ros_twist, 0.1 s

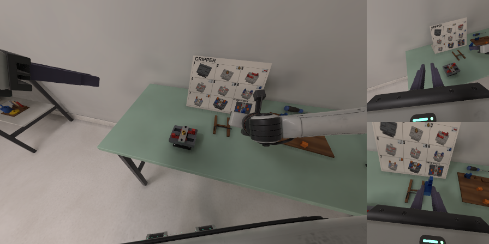R 494 -304 141, 71 -32 -63, -41 -91 0, 23. L 455 191 376, 69 -43 -58, -53 -85 0, 19. Base. Head -7 48. Camera 149 -9 529, 67 -8 -74, -11 -99 0

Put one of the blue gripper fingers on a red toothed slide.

right_twist: {linear: {x: -0.015, y: 0.234, z: -0.006}, angular: {x: 0.00, y: 0.00, z: 0.00}}
right_gripper: {position: 0.000}
left_twist: {linear: {x: 0.000, y: 0.000, z: 0.000}, angular: {x: 0.00, y: 0.00, z: 0.00}}
left_gripper: {position: 0.019}
cmd_vel: {linear: {x: 0.000, y: 0.000}, angular: {z: 0.00}}
head: {pan: 0.00, tilt: 0.00}
